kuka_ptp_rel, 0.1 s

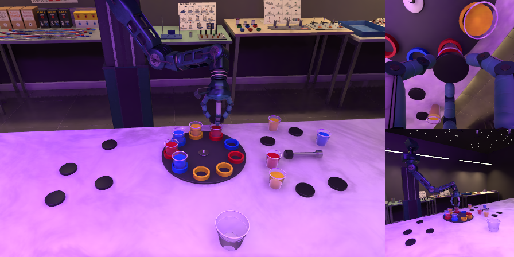R joints -55 34 75 -35 -88 -122, 427 380 104, 0 0 -100, -99 15 0, 56, tips 0 -34 152, 33 19 152, -33 19 152. Torso joints 813. Base. Camera 1371 156 671, -83 11 -54, 13 99 0

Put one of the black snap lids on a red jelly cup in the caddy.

PTP_REL {A1 0.04, A2 -0.27, A3 -1.40, A4 -0.06, A5 1.39, A6 0.93}
GRIP(41.4)
